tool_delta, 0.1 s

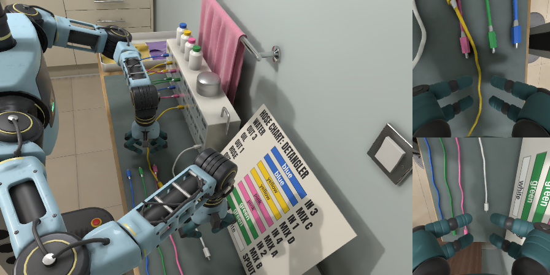R 65 679 385, 0 100 0, 94 0 34, 24, tips 19 -20 109, 19 20 109, -19 20 109, -19 -20 109. L -116 769 709, 0 100 0, -99 0 -12, 23, tips 19 20 109, 19 -20 109, -19 -20 109, -19 20 109. Base. Camera 1590, 7 69 72, 99 -10 0

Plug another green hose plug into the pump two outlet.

R500500500t500500500i500501499m500500500r500499499 L507501505500500495501t500500500i500499500m500500500r500500500
